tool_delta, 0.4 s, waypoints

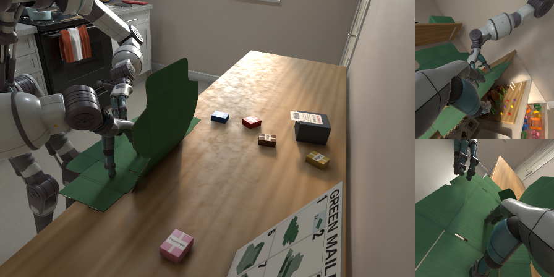R -207 545 736, 17 98 -6, 44 -2 90, 116, tips 23 -10 151, 29 121 156, 6 130 155. L -297 565 996, 14 81 -56, -19 58 79, 60, tips 21 -45 153, 33 -127 155, 3 -125 159. Base. Camera 1416, 4 52 85, 100 -7 0

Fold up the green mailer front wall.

R502499507500500500496t504503501i500496501m500500500 L485475525501500500501t500500500i500498499m500500500 B500500500
